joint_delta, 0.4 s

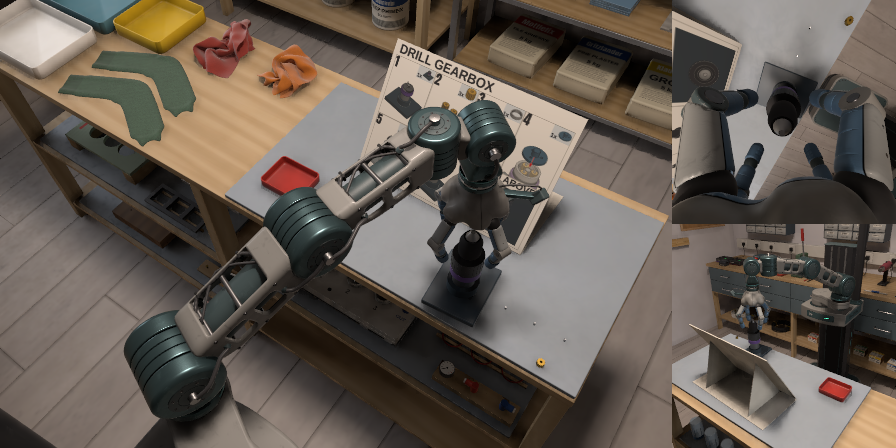R joints -63 84 54 34 22 89 158, 615 -65 189, 3 -2 -100, -93 36 -4, 95, tips 0 -57 157, 57 0 157, 0 57 157, -57 0 157. Torso joints 592. Camera 13 -276 1063, 46 39 -80, 59 -81 -6

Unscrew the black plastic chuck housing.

R479520619399533507450468t500515500i485500500m500485500r515500500
